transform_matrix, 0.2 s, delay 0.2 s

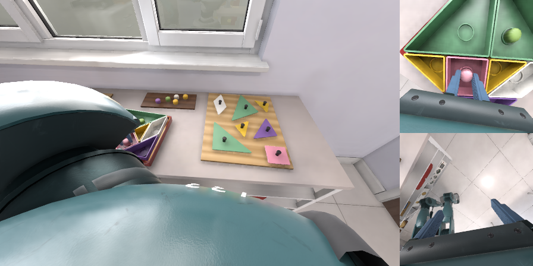R 287 -385 310, 0 0 -100, 0 -100 0, 110. L 168 515 44, 7 16 -98, 90 -44 -1, 26. Base. Head 40 50. Camera 88 49 524, 49 41 -77, 64 -77 0
right matrix: 1.000 0.000 0.000 0.287 0.000 -1.000 0.000 -0.385 0.000 0.000 -1.000 0.310; gripper: 0.110
left matrix: 0.435 0.898 0.070 0.168 0.883 -0.440 0.161 0.515 0.175 -0.008 -0.984 0.044; gripper: 0.026
base: 0.000 0.000 0.000
head: 0.697 0.872

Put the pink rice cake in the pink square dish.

left matrix: 0.436 0.897 0.072 0.169 0.883 -0.442 0.162 0.516 0.177 -0.007 -0.984 0.035; gripper: 0.024
